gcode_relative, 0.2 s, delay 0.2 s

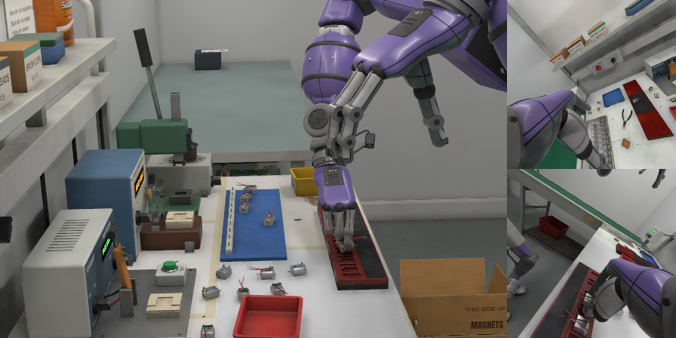R 344 -239 45, -6 4 -100, 34 94 2, 7, tips 15 32 124, 16 63 125, 7 45 63, -10 43 56. L 534 264 370, 0 0 -100, -100 0 0, 96, tips 15 12 123, 21 -106 124, 4 -106 125, -13 -107 122. Base. Camera 903 948 570, -30 -91 -28, -95 32 -3

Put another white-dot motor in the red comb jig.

T1 G91 G1 X1.5 Y-0.9 Z-1.6 A0.0 B0.0 C0.0 S0.0
